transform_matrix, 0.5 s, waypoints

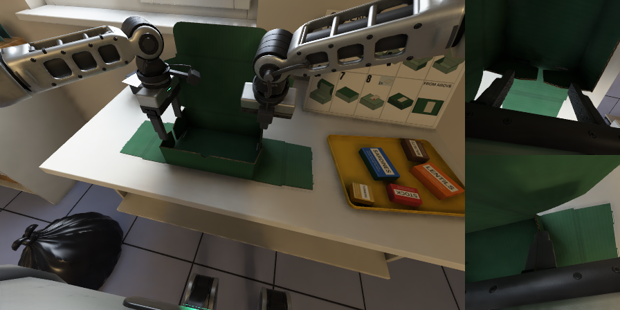R 502 -6 95, 33 -2 -95, -6 -100 0, 0. L 475 244 83, 0 -1 -100, -100 6 0, 84. Base. Camera 113 12 427, 63 11 -77, 17 -99 0
right matrix: 0.943 -0.059 0.326 0.502 -0.056 -0.998 -0.018 -0.006 0.327 -0.001 -0.945 0.095; gripper: 0.000
left matrix: -0.062 -0.998 -0.001 0.475 -0.998 0.062 -0.005 0.244 0.005 0.001 -1.000 0.083; gripper: 0.084
base: 0.000 0.000 0.000

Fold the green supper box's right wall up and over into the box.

right matrix: 0.989 -0.059 0.138 0.471 -0.058 -0.998 -0.012 -0.109 0.139 0.003 -0.990 0.089
left matrix: -0.061 -0.998 -0.002 0.475 -0.998 0.061 -0.004 0.245 0.004 0.002 -1.000 0.069; gripper: 0.085
